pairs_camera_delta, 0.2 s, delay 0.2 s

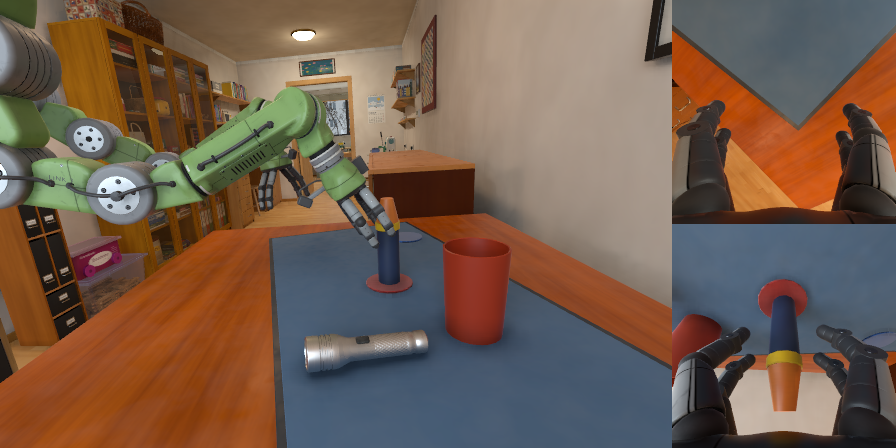R 73 10 639, 55 79 29, -18 -23 96, 74, tips 18 -45 147, 18 44 147, -18 44 147, -18 -44 147. L -153 -77 998, 22 95 22, -64 31 -70, 126, tips 18 74 147, 18 -74 147, -18 -74 147, -18 74 147. Camera 293, -7 -97 -25

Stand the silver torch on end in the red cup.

R: position x=-62 y=-10 z=-52 rotation rx=-0.1 ry=+0.0 rz=+0.2 grip=+4 thumb thumb_x=+0 thumb_y=-2 thumb_z=+0 index index_x=+0 index_y=+3 index_z=+0 middle middle_x=+0 middle_y=+3 middle_z=+0 ring ring_x=+0 ring_y=-3 ring_z=+0 | L: position x=-1 y=+0 z=+0 rotation rx=+0.0 ry=+0.0 rz=-0.1
